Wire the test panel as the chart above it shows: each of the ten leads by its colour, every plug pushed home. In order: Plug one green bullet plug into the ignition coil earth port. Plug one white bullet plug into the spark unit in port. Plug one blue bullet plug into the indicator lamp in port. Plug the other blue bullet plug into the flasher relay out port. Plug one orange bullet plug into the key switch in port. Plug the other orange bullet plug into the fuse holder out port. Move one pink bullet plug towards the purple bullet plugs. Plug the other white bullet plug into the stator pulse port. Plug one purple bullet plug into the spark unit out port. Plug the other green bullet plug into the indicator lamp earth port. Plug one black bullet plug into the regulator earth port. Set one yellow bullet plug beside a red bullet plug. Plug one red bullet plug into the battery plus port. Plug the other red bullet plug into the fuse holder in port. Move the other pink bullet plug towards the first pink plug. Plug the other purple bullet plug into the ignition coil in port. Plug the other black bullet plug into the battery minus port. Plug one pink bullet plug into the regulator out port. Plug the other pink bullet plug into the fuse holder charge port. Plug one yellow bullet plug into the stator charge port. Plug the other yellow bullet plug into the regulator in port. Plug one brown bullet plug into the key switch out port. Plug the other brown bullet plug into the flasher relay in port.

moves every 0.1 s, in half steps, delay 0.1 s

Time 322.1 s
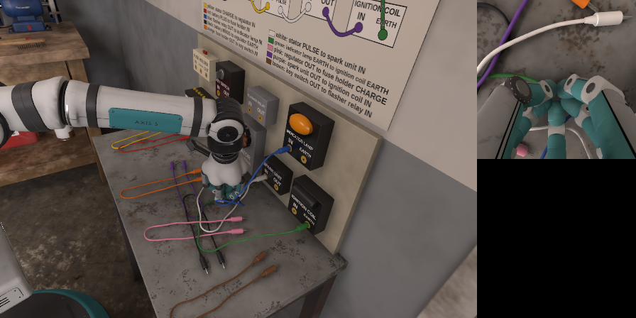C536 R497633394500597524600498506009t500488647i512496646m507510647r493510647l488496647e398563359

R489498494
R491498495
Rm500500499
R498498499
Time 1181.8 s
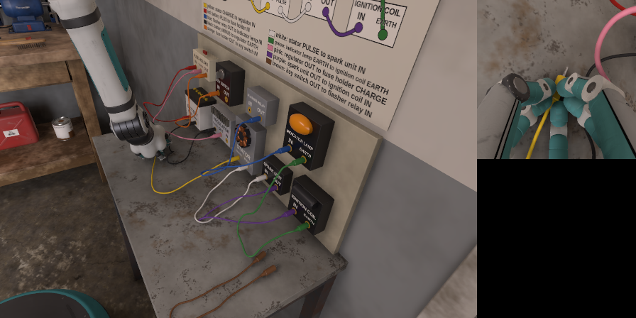C536 R443635444501573568595521476012t500486647i513496647m509512648r496511646l490494646e415492386

Rt500510495i488504493m491488492r504490494l510506494
Rt500509495
Rm492491493
Rt500506497i495502497m494493495r502493497l506505497
R498500499t500505498i497501498m495495496r501494498l504504498
R498498499t500505497i496502498m494494496r501494497l505504497
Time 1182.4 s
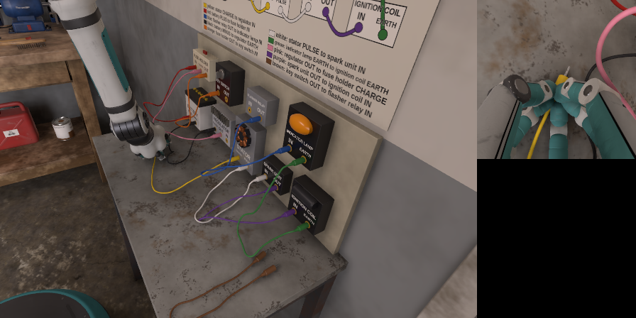C536 R443635444501573568595521476007t500488646i508497644m508509646r496510645l491495645e415492386

R498498499t500507496i494502497m493493495r502492496l507505496
R499496497t500508496i493503496m493491494r503491495l508505495
R499494497t500509495i492503495m492490493r504490494l510505494
R499492497i492503495
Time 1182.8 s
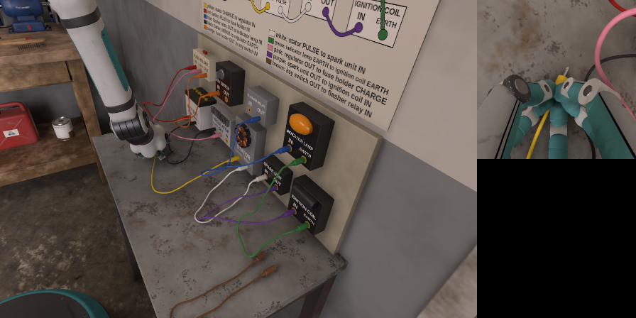C536 R443635444501573568595521476008t500488646i508497645m508509646r496510645l491495646e415492386

R497490497l510505494
R497490497i492503495
R498490495
R498488493
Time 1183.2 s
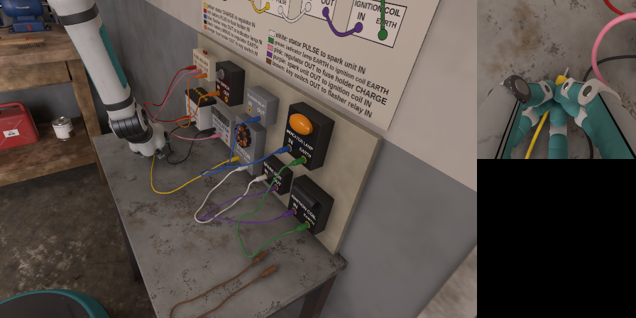C536 R442633444501573568595521476007t500488646i507497644m507509646r496510645l491495645e414490386

R498488495
R498490495
R498494495
R499496497
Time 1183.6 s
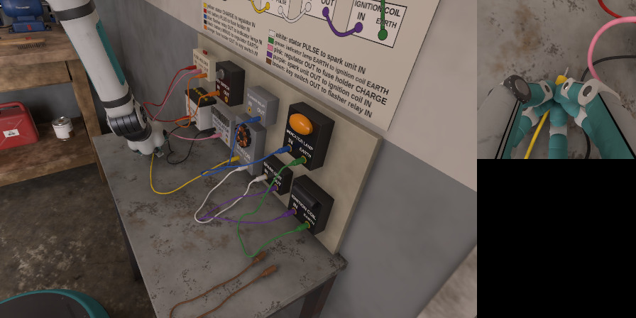C536 R442631443501573568595521476007t500488646i507497644m507509646r496510645l491495645e414488385

hold
hold
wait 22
R500494489502504501500
R501490479501510503500
